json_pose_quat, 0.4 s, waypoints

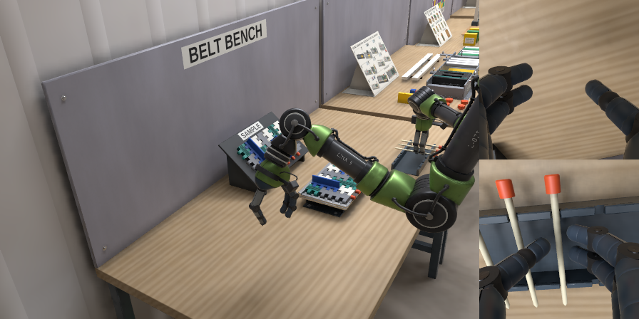R 383 -512 865, 0 0 -100, 0 100 0, 16, tips 0 -17 146, 12 16 147, -12 16 147. L 528 337 1022, 0 0 -100, 43 90 0, 50, tips 0 34 146, 12 -33 147, -12 -33 147. Base. Camera 36 1111 1641, 54 -71 -45, -82 -57 -8
{"right": {"position": [0.383, -0.512, 0.865], "rotation": [0.000, -0.001, -1.000, 0.002], "gripper": 0.016, "thumb": [0.000, -0.017, 0.146], "index": [0.012, 0.016, 0.147], "middle": [-0.012, 0.016, 0.147]}, "left": {"position": [0.528, 0.337, 1.022], "rotation": [0.002, 0.219, 0.976, -0.001], "gripper": 0.050, "thumb": [0.000, 0.034, 0.146], "index": [0.012, -0.033, 0.147], "middle": [-0.012, -0.033, 0.147]}, "base": [0.000, 0.000, 0.000]}

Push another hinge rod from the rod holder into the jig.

{"right": {"position": [0.383, -0.512, 0.857], "rotation": [-0.001, -0.006, -1.000, 0.000], "gripper": 0.000, "thumb": [0.000, -0.007, 0.146], "index": [0.012, 0.006, 0.147], "middle": [-0.012, 0.006, 0.147]}, "left": {"position": [0.528, 0.338, 1.021]}, "base": [0.001, 0.000, 0.000]}
